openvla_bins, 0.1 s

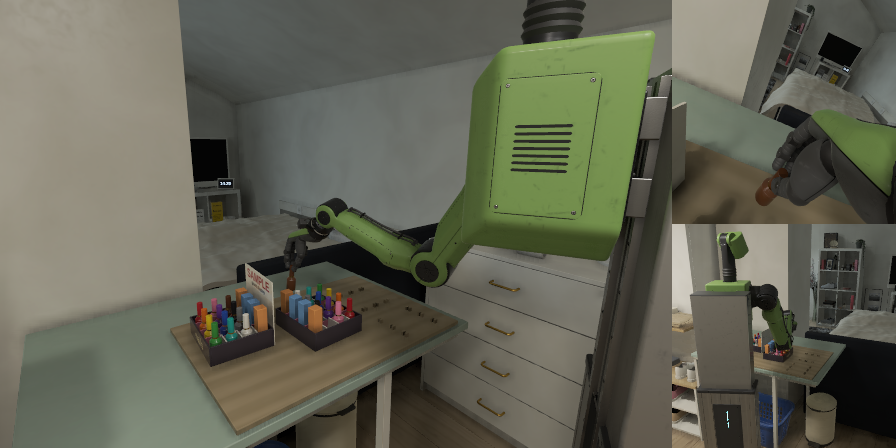R -126 122 1053, -25 95 21, -54 -31 78, 7, tips 15 35 124, 24 57 125, 6 58 125, -10 40 59. Base. Camera 1310, 0 -98 -22

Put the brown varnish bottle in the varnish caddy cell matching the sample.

133 120 113 132 122 130 0 128 129 128 128 128 128 128 128 128 128 129 127 128 128 128
